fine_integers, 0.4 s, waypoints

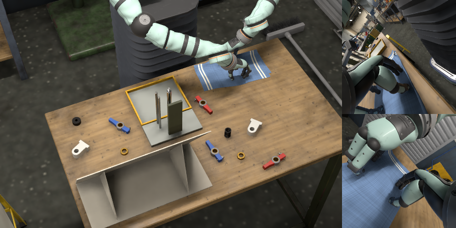R 451 167 13, 0 2 -100, 3 100 2, 32, tips 12 16 104, 18 61 105, 3 61 105. L 353 171 13, 0 -2 -100, 4 100 -2, 34, tips 12 -14 104, 18 -61 105, 3 -60 105. Base. Camera 1611 -590 1549, -56 23 -79, 39 92 -1
45097,16713,1305,536,31379,313,3204,1163,1641,10411,1768,6100,10539,328,6110,10499,35322,17116,1294,582,31391,-263,3364,1222,-1447,10430,1795,-6097,10543,348,-6045,10523,0,0,0

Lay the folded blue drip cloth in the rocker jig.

45093,16693,906,545,31405,401,709,1288,2852,10405,1768,4940,10539,328,5007,10497,35282,17144,803,609,31413,-368,749,1287,-2861,10434,1797,-4849,10551,348,-4936,10524,-20,17,0
